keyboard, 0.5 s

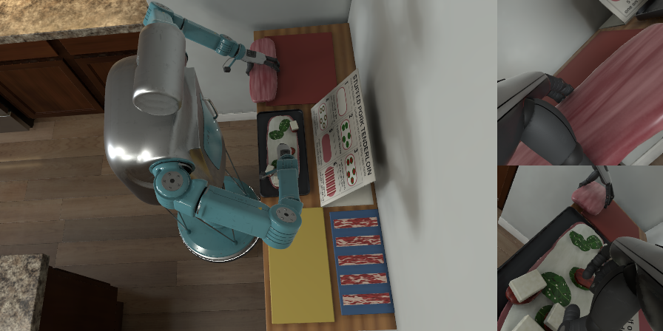R -5 1442 605, 0 100 0, 1 0 100, 26, tips 16 18 107, 16 75 108, 6 44 74. L -74 1505 1064, 28 96 -3, -96 28 5, 96, tips 16 21 118, 22 -111 121, 2 -106 122. Base. Camera 2367, -9 92 38, 100 9 0

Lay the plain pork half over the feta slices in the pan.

R> a19 r1 s56 e18
